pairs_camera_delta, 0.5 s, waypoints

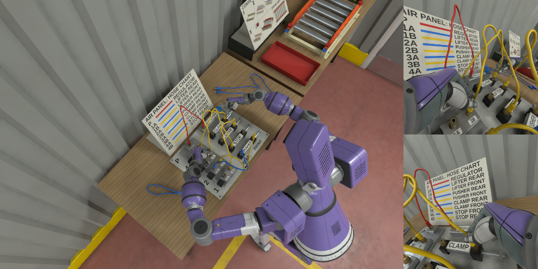R 138 -119 1649, -48 82 31, -78 -56 27, 0, tips 16 38 126, 16 53 126, 6 45 62, -11 43 56. L 39 91 1555, 66 -6 75, 50 78 -37, 0, tips 15 -38 126, 16 -54 126, 7 -44 63, -10 -42 56. Base. Camera 2370, -2 -43 -90

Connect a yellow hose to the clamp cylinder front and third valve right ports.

R: position x=+1 y=+7 z=+16 rotation rx=+0.1 ry=+0.9 rz=-0.4 thumb thumb_x=+1 thumb_y=+18 thumb_z=-8 index index_x=+3 index_y=-15 index_z=-7 middle middle_x=+0 middle_y=-1 middle_z=+4 ring ring_x=+1 ring_y=-1 ring_z=+4 | L: position x=-1 y=+5 z=+13 rotation rx=-0.6 ry=+0.0 rz=+0.2 grip=+1 thumb thumb_x=+1 thumb_y=-18 thumb_z=-8 index index_x=+3 index_y=+17 index_z=-7 middle middle_x=+0 middle_y=+0 middle_z=+3 ring ring_x=+0 ring_y=+1 ring_z=+3 | base forward=+0 left=+0 turn_left=+0.0
